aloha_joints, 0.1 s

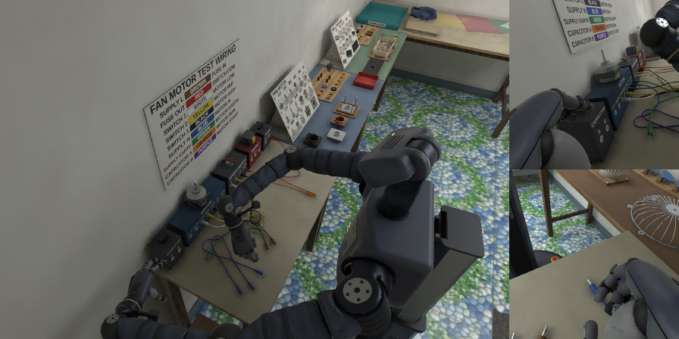R joints 71 16 -95 73 -65 80 120, 416 -22 61, -32 -28 -90, -50 86 -9, 13, tips 17 27 107, 17 66 108, 7 44 74, -10 40 66, -22 39 60. L joints 64 32 -56 29 132 -85 -75, 638 242 152, -16 -58 -80, -44 76 -47, 96, tips 15 12 123, 21 -106 124, 4 -106 125, -13 -107 122, -28 -104 102. Torso joints 732. Camera 188 613 1166, 25 -67 -70, -93 -37 1
[1.121, 0.552, -0.970, 0.503, 2.300, -1.484, -1.304, 1.00, 0.015, 0.012, 0.123, 0.021, -0.106, 0.124, 0.004, -0.106, 0.125, -0.013, -0.107, 0.122, -0.028, -0.104, 0.102, 1.236, 0.282, -1.652, 1.269, -1.143, 1.404, 2.096, 0.13, 0.017, 0.027, 0.107, 0.017, 0.066, 0.108, 0.007, 0.044, 0.074, -0.010, 0.040, 0.066, -0.022, 0.039, 0.060, 0.732]

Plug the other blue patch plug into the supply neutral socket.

[1.121, 0.552, -0.970, 0.503, 2.300, -1.484, -1.304, 1.00, 0.015, 0.012, 0.123, 0.021, -0.106, 0.124, 0.004, -0.106, 0.125, -0.013, -0.107, 0.122, -0.028, -0.104, 0.102, 1.205, 0.325, -1.637, 1.320, -1.141, 1.296, 2.203, 0.13, 0.017, 0.027, 0.107, 0.017, 0.067, 0.108, 0.007, 0.044, 0.074, -0.010, 0.041, 0.066, -0.021, 0.039, 0.060, 0.732]
